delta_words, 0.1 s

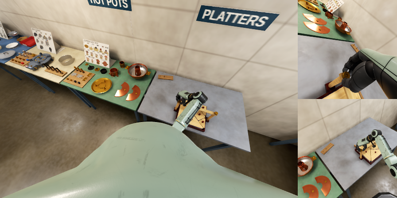R 288 794 476, 0 100 0, -33 0 94, 16, tips 18 39 148, 32 74 150, 7 73 149, -13 51 67. Base. Camera 1792, 0 84 54, 100 0 0

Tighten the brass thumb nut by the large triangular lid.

R left 2 down 1 away 1 cw 12 close 15t507533486i496482493m500486493r500499501 B500500500
